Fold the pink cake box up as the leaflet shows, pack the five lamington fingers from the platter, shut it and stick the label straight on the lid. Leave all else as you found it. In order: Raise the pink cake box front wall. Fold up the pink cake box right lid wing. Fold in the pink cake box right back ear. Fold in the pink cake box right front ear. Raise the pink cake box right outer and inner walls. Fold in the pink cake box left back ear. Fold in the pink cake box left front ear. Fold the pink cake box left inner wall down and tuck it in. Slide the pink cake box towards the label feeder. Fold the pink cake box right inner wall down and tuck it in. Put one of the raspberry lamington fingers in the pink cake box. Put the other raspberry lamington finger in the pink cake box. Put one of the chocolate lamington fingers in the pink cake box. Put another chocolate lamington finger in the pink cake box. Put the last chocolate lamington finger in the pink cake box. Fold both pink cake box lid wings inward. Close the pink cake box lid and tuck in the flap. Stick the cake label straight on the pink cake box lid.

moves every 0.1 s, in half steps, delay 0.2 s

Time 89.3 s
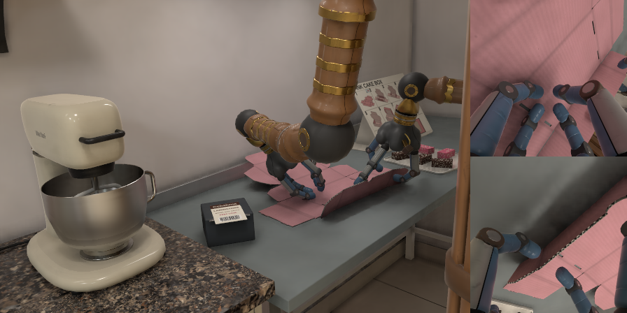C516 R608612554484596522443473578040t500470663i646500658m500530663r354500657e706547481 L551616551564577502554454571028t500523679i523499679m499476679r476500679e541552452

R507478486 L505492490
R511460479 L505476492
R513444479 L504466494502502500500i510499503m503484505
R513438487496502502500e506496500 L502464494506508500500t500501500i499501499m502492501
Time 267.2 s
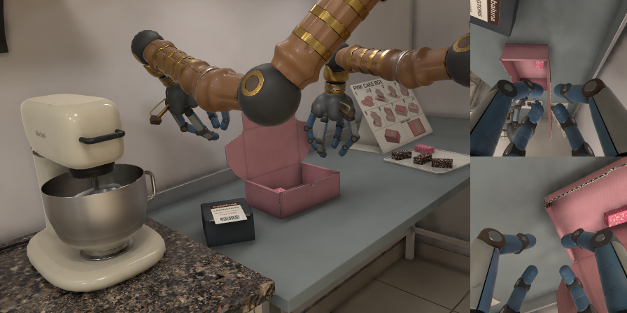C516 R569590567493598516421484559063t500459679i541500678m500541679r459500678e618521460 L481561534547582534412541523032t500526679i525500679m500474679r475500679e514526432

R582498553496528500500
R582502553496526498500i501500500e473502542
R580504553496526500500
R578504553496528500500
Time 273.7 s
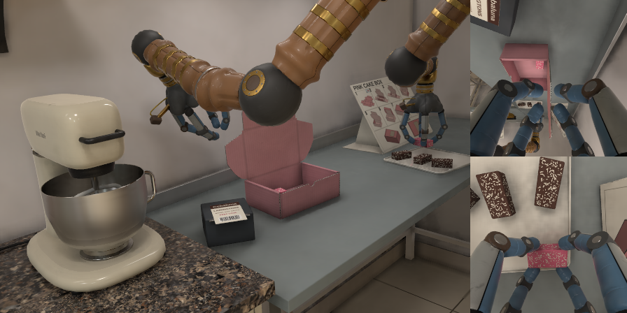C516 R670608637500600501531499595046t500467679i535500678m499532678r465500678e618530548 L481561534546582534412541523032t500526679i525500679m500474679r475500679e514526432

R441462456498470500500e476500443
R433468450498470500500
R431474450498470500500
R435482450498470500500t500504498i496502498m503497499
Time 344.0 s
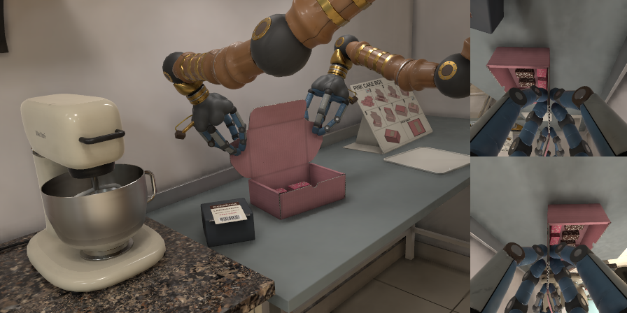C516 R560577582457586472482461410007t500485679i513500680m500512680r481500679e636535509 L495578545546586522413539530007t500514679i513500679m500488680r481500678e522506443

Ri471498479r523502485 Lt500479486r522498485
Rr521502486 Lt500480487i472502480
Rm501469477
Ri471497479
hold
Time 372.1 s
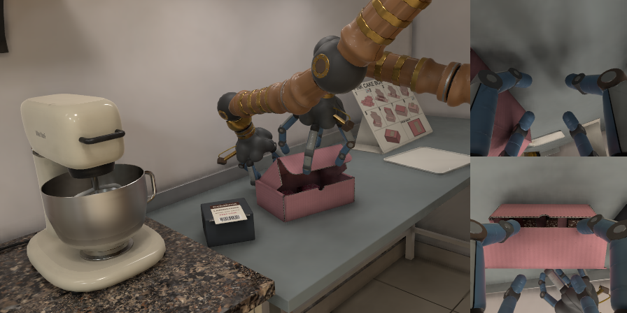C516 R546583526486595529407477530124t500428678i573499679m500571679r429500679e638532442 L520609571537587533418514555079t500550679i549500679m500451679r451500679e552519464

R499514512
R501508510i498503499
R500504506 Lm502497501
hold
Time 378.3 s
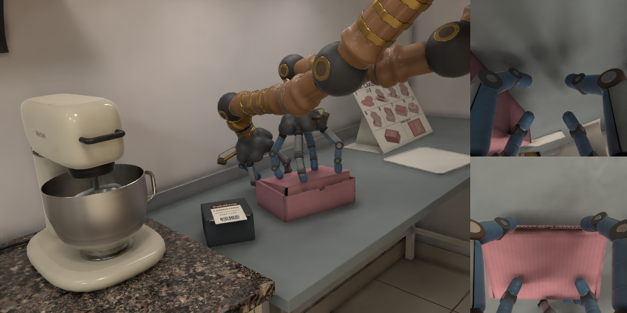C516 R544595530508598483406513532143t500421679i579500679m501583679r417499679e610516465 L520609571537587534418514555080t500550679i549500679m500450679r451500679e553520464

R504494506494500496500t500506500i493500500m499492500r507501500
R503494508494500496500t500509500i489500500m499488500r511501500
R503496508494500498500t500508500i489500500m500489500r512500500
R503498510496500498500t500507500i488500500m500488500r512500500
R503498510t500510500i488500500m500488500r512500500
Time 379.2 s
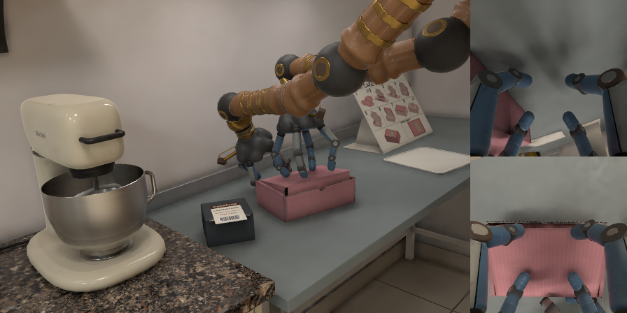C516 R544594534511597479407517531104t500438679i559500679m500562679r438500679e607514471 L520609571537587534418514555080t500550679i549500679m500450679r451500679e553520463

R506502502510500507500t500504499i494500499m500495499r505500499
R508504497517500509500t500511497i485500496m500485496r515500496
R510506495519500509500t500502499i497500499m500498499r503500499
R508506494518500507500t500499501i503500501m500501501r498500501
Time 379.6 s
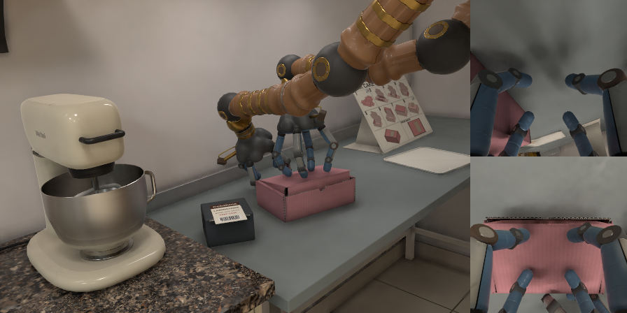C516 R544595535508598482406514532087t500447679i552500679m500554679r447500679e609515470 L520610571537587534418514555080t500550679i549500679m500450679r451500679e553520463

R506510496516500507500
R506512496512500507500t500497501
R506514496512500505500t500498500i504500500
R504510496512500505500t500498500i504500500e519510483
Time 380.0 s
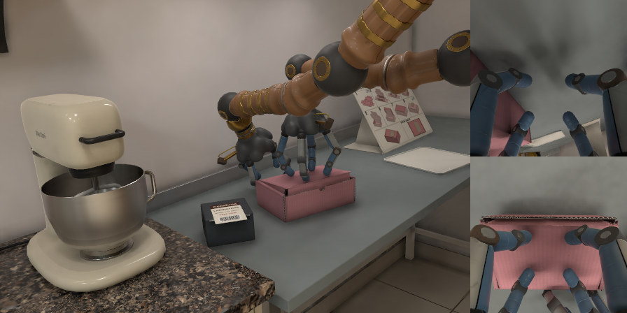C516 R545597535503600496406504533082t500450679i549500678m500551679r450500679e616521462 L520609571537587534418513555080t500550679i549500679m500450679r451500679e553520464

R504508496510500505500i504501501
R504508496
R504506500502500502500
Rt500501500
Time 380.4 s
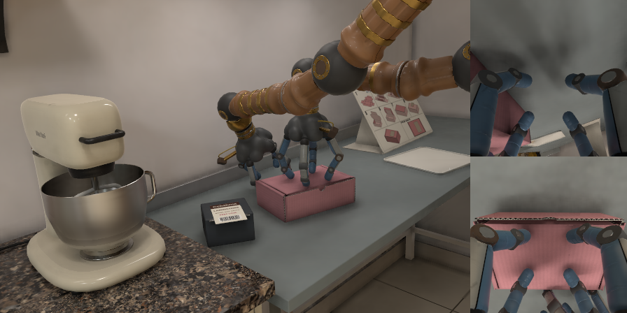C516 R545599534499600504406497533084t500448679i552500678m500551679r449500679e621524457 L520609571537587534418514555080t500550679i549500679m500450679r451500679e552520464

hold
hold
R504498500t500501500i499500500r501500500 L496484502t500498500i497500500m500503500r502500500
R506494500t500502500i497500500m500498500r502500500 L486470507t500493498i490500497m500510497r509500497
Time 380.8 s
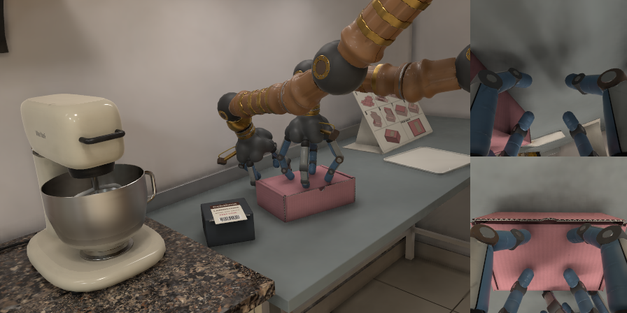C516 R545600534498600505406497533083t500448679i553500679m500551679r449500679e622525457 L520609571537587534418514555080t500550679i549500679m500450679r451500679e552520464

R506488500t500504499i493500498m500493498r507500498 L478452501t500496500i495500500m500505500r504500500
R506484500t500510498i485500496m500485496r515500496 L475438492t500496500i496500500m500504500r503500500
R506482498t500501500i498500500m500498500r502500500 L473432482t500498501i498500501m500502501r501500501
R506482498t500502500i497500500m500497500r503500500 L472432472t500496501i497500501m500504501r503500501
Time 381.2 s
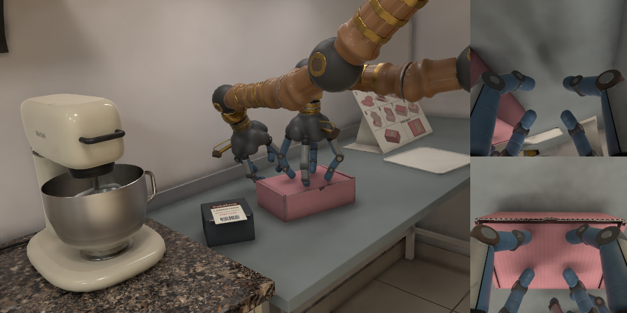C516 R546598534498600505406496533077t500451678i548500678m500548678r452500678e622525457 L516602571537587534418513555069t500545678i543500678m500456678r456500677e551518464

R506484500t500508498i490500497m500490497r510500497 L471438454500502500500t500496501i496500501m500504501r503500501
R506486498t500499501i501500501m500501501r499500501 L472444440t500495500i496500500m500505500r506500500
R506488498t500503499i495500499m500495499r505500499 L476456435500498502500t500494500i495500500m500506500r505500500
R506490500t500497502i506500503m500507503r493500503 L484472435502496506500t500494500i494500500m500506500r505500500
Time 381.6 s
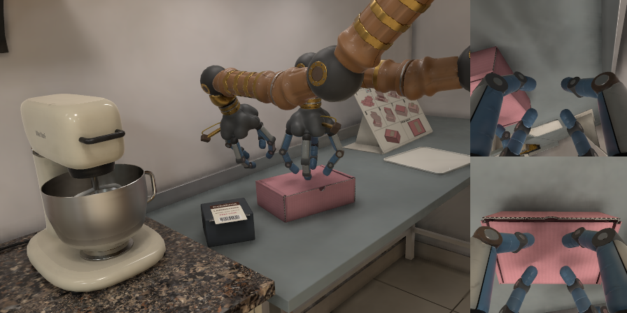C516 R546595534498600505406496533060t500459677i539500676m500538676r462500676e622525456 L509588563536587534418512555061t500541679i540500679m500460679r458500679e549522458

R504492504 L494486438505494514500r504500500
R501494508i503500502m500503502r496500502 L500492442509490519500t500497500i496500500m500503500r505500500
R499496512t500501499i497500499m500497499r503500499 L504494444509488521500t500496499i495500498m500506498r505500499
R499494516t500502500i498500500m500498500r502500500 L504492444509488521500t500492497i490500496m500511496r509500497
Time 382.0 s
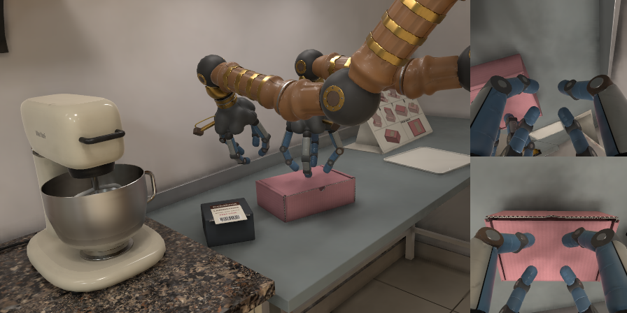C516 R547593534498600505406496533067t500456679i543500679m500543678r457500679e622525456 L505582550527588539414504552049t500534679i534500679m500466679r464500679e553532445

R497492520498500500500t500504499i495500498m500495498r505500498 L502492444509488521500t500499500i499500500m500501500r499500500
R495492520t500500501i500500501m500500501r500500501 L502494444511488521500t500501501i501500501m500498501r500500501
R495494520t500502499i497500499m500497499r503500499 L504496444512488523500r499500502
R497494518500500500500t500507498i489500497m500489497r511500497 L508496441510488523500t500500501i501500501m500499501
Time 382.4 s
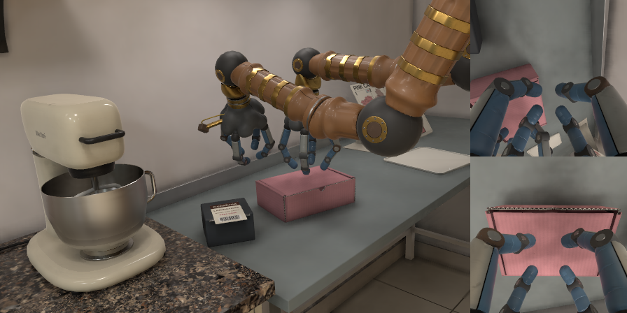C516 R546592538498600504406497533061t500459678i540500678m500540678r460500678e619523458 L504581538508588547411485543038t500529678i529500677m500472678r469500677e566544431

R497492520t500501500i499500500m500499500r501500500e477482519 L510498439510486523500t500498499i498500499m500503499r502500499
R497492520498500500500t500505499i492500498m500492498r508500498 L510498437512486523500t500494497i493500497m500508497r506500497
R497492520t500498502i504500503m500504503r496500503 L508498435511486521500t500499500i499500500m500501500r502500500
R497494520t500501500i499500500m500499500r501500500 L508500431511486519500
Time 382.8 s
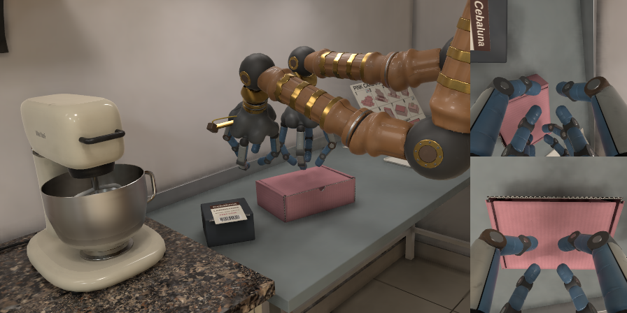C516 R544591543499600503406498533053t500462678i535500677m500535677r465500677e616521462 L505580525488583554411466532040t500530679i530500678m500470678r469500678e582551418

R495494520500500500500t500507497i490500496m500490496r510500496 L511504423515486517500t500500501i499500500m500501500r501500500
R495492520t500503501i500500501m500500501r500500501 L516510413519484515500t500501500i501500501m500499501r500500501
R497492520498500500500t500503499i495500499m500495499r505500499 L516514405521482513500
R499492518t500496502i506500503m500506503r494500503 L516516407519484511500t500501500r499500501
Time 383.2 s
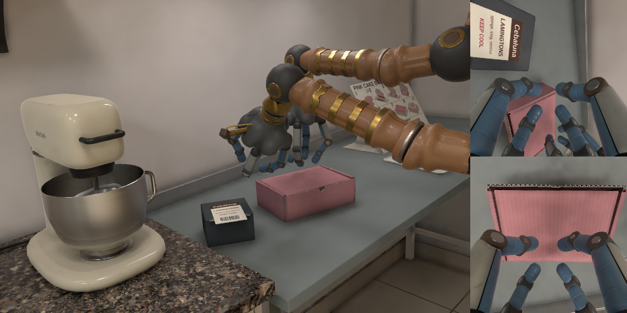C516 R543590547499600502406499533044t500466676i530500676m500530676r470500676e613519466 L506580509471574560414452518036t500528679i528500678m500472678r472500678e602555404

R501494514500500500500t500499501 L510510441512490507500e557492458
Ri504500502r496500502 L507504482e510498475
Rm500502501 L502502500e487502485
Le485502487
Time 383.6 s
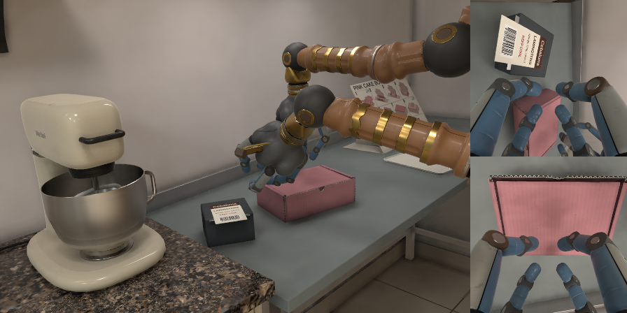C516 R542589550500600501406499533049t500465678i534500678m500534678r466500678e610517470 L508582493461565565416445505038t500529679i529500679m500472679r471500679e622553392

Le485500487
Le485500487
Le485500487
Le485500489
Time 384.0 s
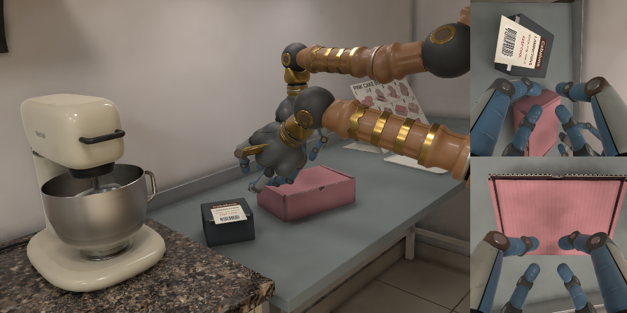C516 R542589551500600502406499533050t500465679i535500679m500535679r465500679e610517470 L508582494461565565416445505038t500529679i529500679m500472679r471500679e620554388

R502500500 Le485500489
Le483500487
Le483500487
Le485500487
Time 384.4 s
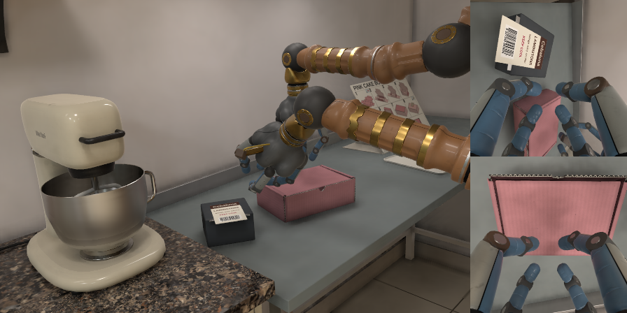C516 R542589550500600502406499533050t500465679i535500679m500535679r465500679e610517470 L508582494461565565416445505038t500529679i529500679m500472679r471500679e617553385

Le485500487
Le483498487
Le483498487
Le483498489
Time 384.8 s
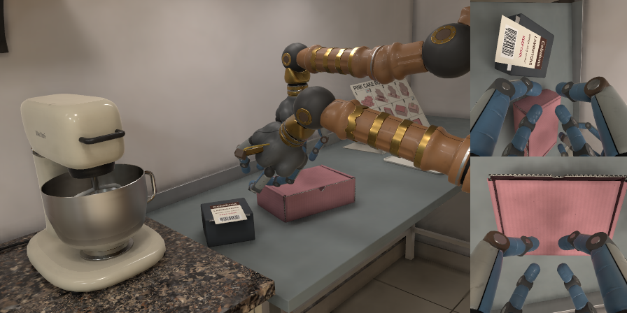C516 R542589550500600502406499533050t500465679i535500679m500535679r465500679e610517470 L508582494461565565416445505038t500529679i529500679m500472679r471500679e614553381

Le483500489
Le481498487
Le481498487
Le481498487
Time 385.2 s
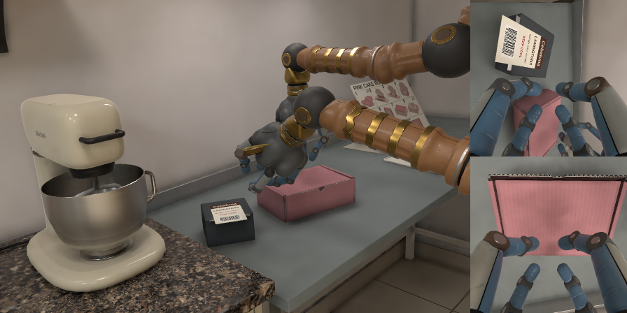C516 R542589550500600502406499533050t500465679i535500679m500535679r465500679e610517470 L508582494461565565416445505038t500529679i529500679m500472679r471500679e611553378

Le481498485
Le479496485
Le479496485
Le479496485
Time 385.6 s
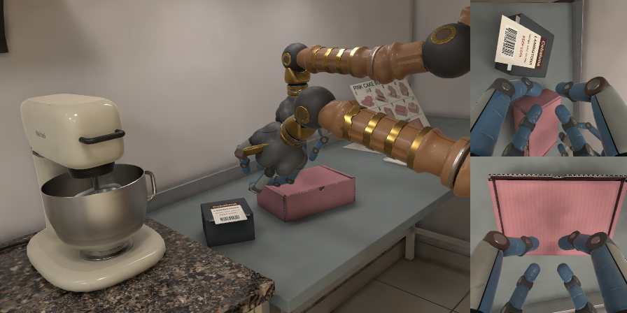C516 R542589550500600502406499533050t500465679i535500679m500535679r465500679e610517470 L508582494461565565416445505038t500529679i529500679m500472679r471500679e607552374

Le477496485
Le477494483
Le475494484
Rt500501500i499500500m500499500r501500500 Li499500500r501500500e475494482
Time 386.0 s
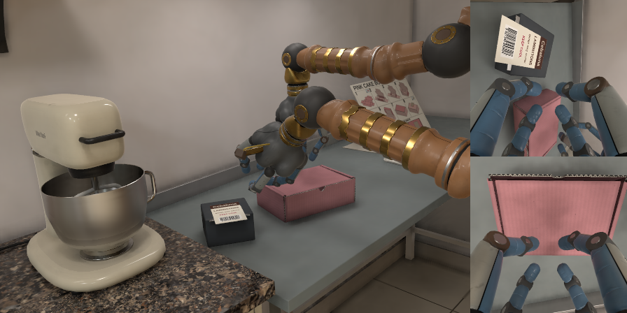C516 R542589550500600502406499533050t500465679i535500679m500535679r465500679e610517470 L508582494461565565416445505038t500529679i529500679m500472679r471500679e603551369

R502496506t500502499i496500499m500497499r504500499 L506506474506494504500t500498499i497500498m500504498r504500498
R501492514t500501500i499500500m500499500r501500500 L510516437513488509500t500500501i500499500m500501500r501500500e518468413
R499492518498500500500t500501499i498500499m500498499r502500499 L511522421519486511500t500499500i498500499m500502499r503500499
R497492518t500506498i492500497m500492497r508500497 L508524429521484513500t500496498i494500497m500506497r507500497
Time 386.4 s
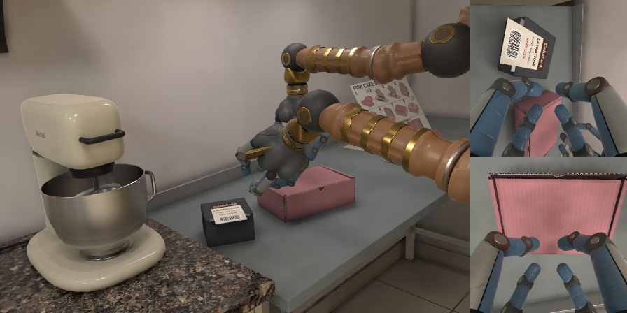C516 R541589552500600502406499533047t500467678i533500679m500534678r467500679e610517470 L508583490458563565417444500036t500529678i527500678m500473678r473500678e600549363

R497494516t500501500i498500500m500499500r502500500 L499532446521484513500t500499500i500500501m500499501r499500501
R501496514500500500500t500505498i491500497m500492497r509500497 L492540466519486513500r498500501
R501498510t500498502i503500502m500503502r497500502 L484550475517488513500
Rt500503499i495500498m500495498r505500498 L479558479515490513500
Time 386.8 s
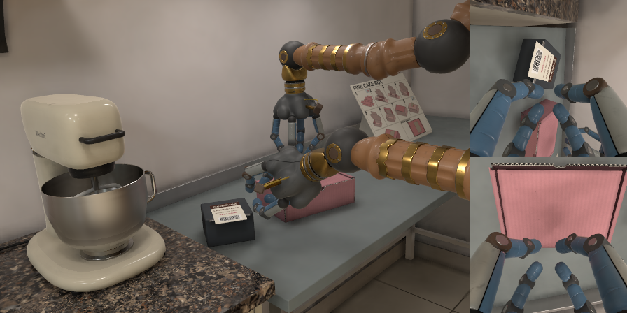C516 R541588555500600501406500533040t500470677i529500677m500530677r471500677e608515475 L508589476445549568424438482032t500527678i525500677m500475677r475500678e610542347

R502498500500500500500t500497502i505500502m500504502r495500502 L479558481511492511500r499500500
L481550487508492507500
R504498498m500504502r495500502 L490532495506494506500
hold
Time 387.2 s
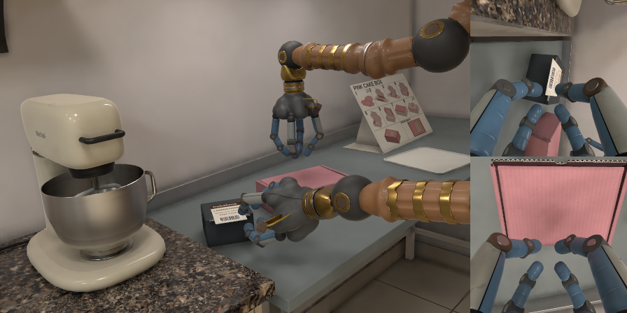C516 R540588556500600500406500533039t500470678i528500677m500528677r472500677e608514476 L502601472436537568431434471036t500528679i527500679m500473679r473500679e616543351

L502500498
hold
L502498500
hold
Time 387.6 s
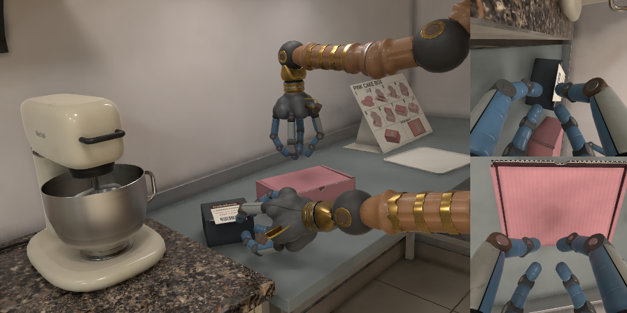C516 R540588556500600501406500533044t500468679i531500679m500531679r469500679e608514476 L501604471435534568433433468036t500528679i527500679m500473679r472500679e617545354

hold
L500498502
hold
L502498502
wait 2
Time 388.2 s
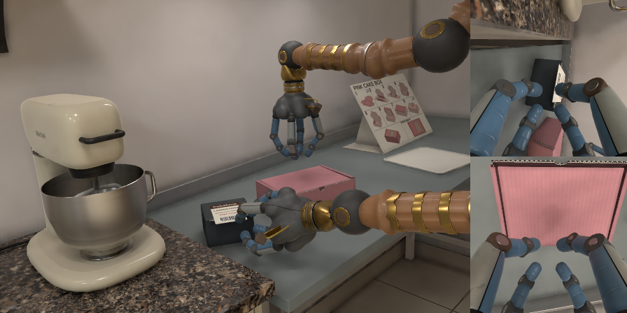C516 R540588556500600501406500533044t500468679i531500679m500531679r469500679e608514476 L501604472435534567433433468036t500528679i527500679m500473679r472500679e616545354

L498498506
L493498512t500499500
L487498517
L485500519
L485500519
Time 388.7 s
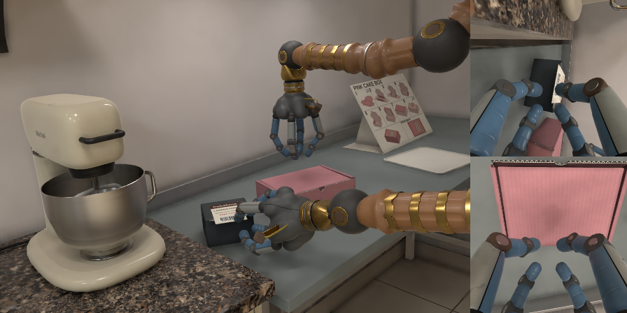C516 R540588556500600501406500533044t500468679i531500679m500531679r469500679e608514476 L499604473435534568433433468036t500528679i527500679m500473679r472500679e615546356

L485496519
L489496517
L493498512
hold
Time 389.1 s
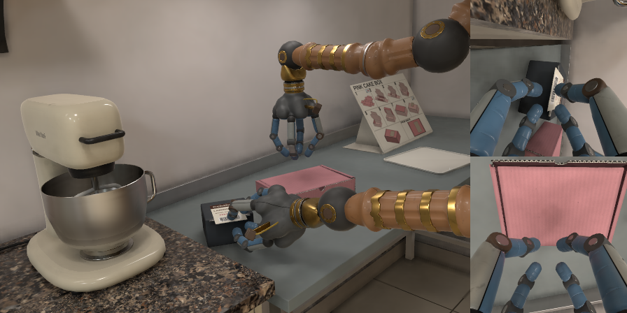C516 R540588556500600501406500533044t500468679i531500679m500531679r469500679e608514476 L495604477435534568433433468035t500527679i527500679m500473679r472500679e611547359

hold
Lt500497500i497500500m500503500r502500500
Lt500495500i495500500m500506500r505500500
L502498500t500495500i495500500
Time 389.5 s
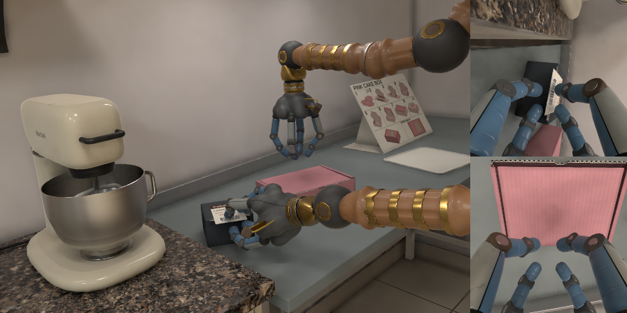C516 R540588556500600501406500533044t500468679i531500679m500531679r469500679e608514475 L494604479435534567432433468035t500527679i527500679m500473679r472500679e610548361

Lt500495500i495500500m500506500r505500500
Lt500495500i495500500m500506500r505500500
Lt500495500i495500500m500506500r505500500
Lt500495500i494500500m500506500r505500500
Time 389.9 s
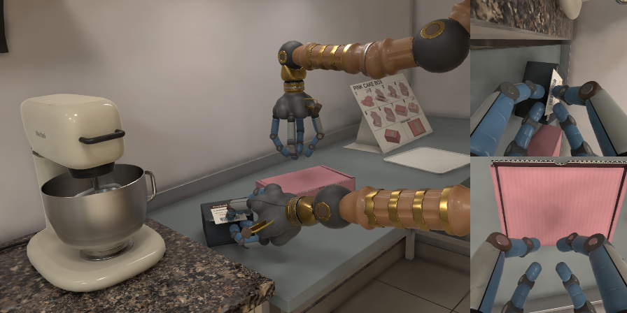C516 R540588556500600501406500533044t500468679i531500679m500531679r469500679e608514476 L494604479435534567432433468022t500521679i522500679m500479679r477500679e610548361

Lt500495500i494500500m500507500r505500500
Lt500495500i494500500m500507500r505500500
Lt500494500i494500499m500507499r506500500
Lt500500499i494500500m500507499r506500500
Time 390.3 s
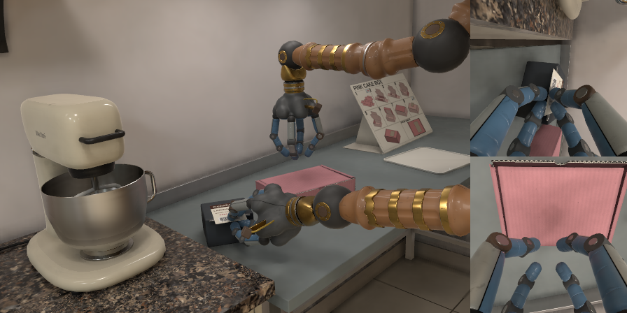C516 R540588556500600501406500533044t500468679i531500679m500531679r469500679e608514476 L494604479435534567433433468010t500515679i516500680m500486680r483500679e610548361

Li493500499r501500499
Lt500496498i497500498m500504498r503500498
Lt500487494i485500490m500516490r515499491
Lt500479490i475499482m500527481r527499484
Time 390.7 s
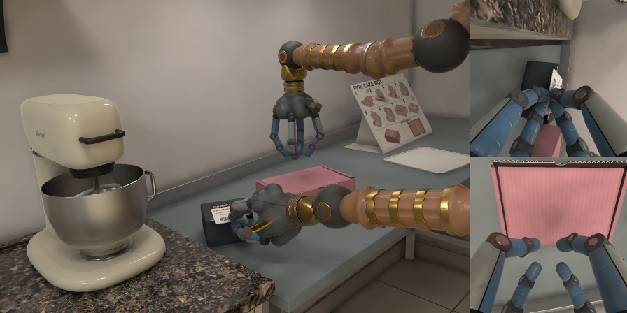C516 R540588556500600501406500533044t500468679i531500679m500531679r469500679e608514476 L494604479435534567433433468006t500515679i512501681m500489681r485501680e610548361

Lt500482490m500526482
Lt500481489i473500481m501528480r527497482
L504500500t500479486i469500477m501532476r531498478
L504496500t500478485i468500475m501534474r532498476
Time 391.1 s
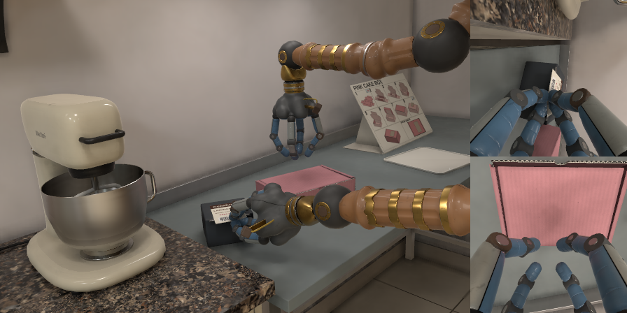C516 R540588556500600501406500533044t500468679i531500679m500531679r469500679e608514476 L494604479434534568433433468000t500510679i511500679m499491679r488502679e610548361

L504490500
L504484500i468500476
L506476502
L504476502t500484490i476500483m501526481r524499483
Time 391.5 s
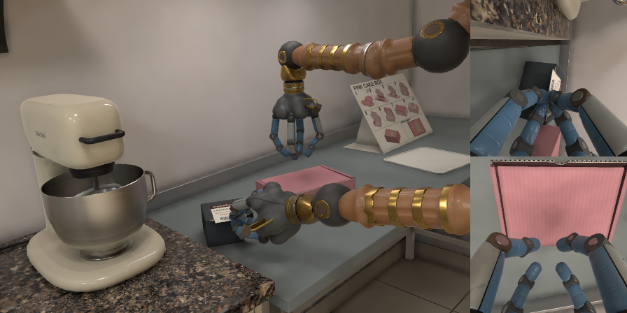C516 R540588556500600501406500533044t500468679i531500679m500531679r469500679e608514476 L494603479435534567433433468000t500510678i510500678m500491679r489501678e610548361

L502476504t500485491i478500485m501524483r523499485
L502474506
L502474506m501525483
L502474506
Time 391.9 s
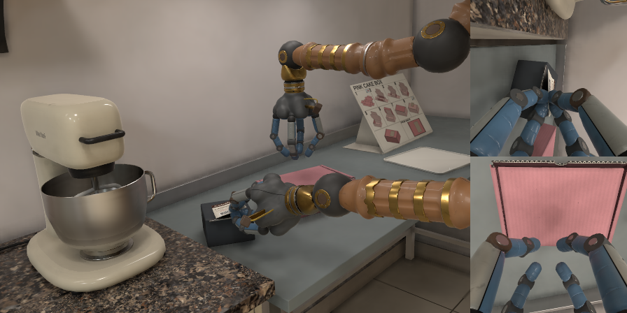C516 R540588556500600501406500533044t500468679i531500679m500531679r469500679e608514475 L494598480435534567432433468000t500510678i510500678m499491679r489501678e611548360

L502474506
L502476504
L502478502
L502484502
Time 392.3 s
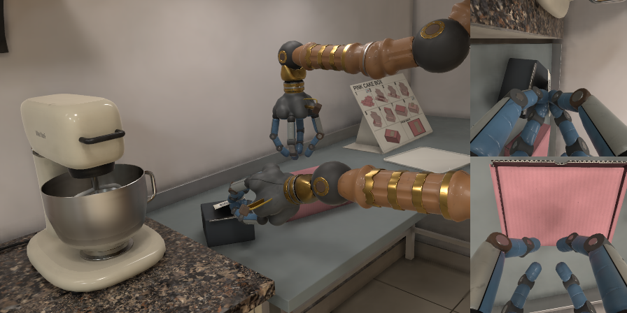C516 R540588556500600501406500533044t500468679i531500679m500531679r469500679e608514476 L494593481435534567432433468000t500510679i510500678m499491679r489501678e611547359

L502488502t500486492m502525483r524499484
L502492502
L502496500
hold
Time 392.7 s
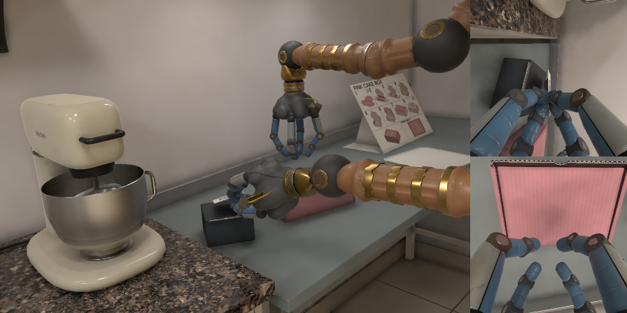C516 R540588556500600501406500533044t500468679i531500679m500531679r469500679e608514475 L494590481435534567432433468000t500510679i510500678m499491679r489501678e611547359

hold
Lt500486491i478501485r524498483
hold
L504498500
hold
L504498498
